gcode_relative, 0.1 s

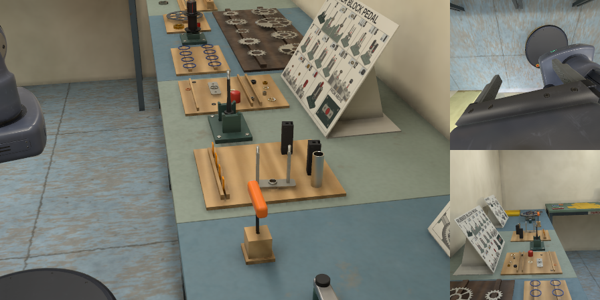R 248 233 1182, 0 0 -100, 0 -100 0, 110. Base. Camera 88 -1305 1456, 35 81 -47, 91 -41 -2

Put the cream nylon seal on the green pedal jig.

G91 G1 X0.3 Y-0.3 Z0.0
M100 (base) 24.2 -9.6 -2.9
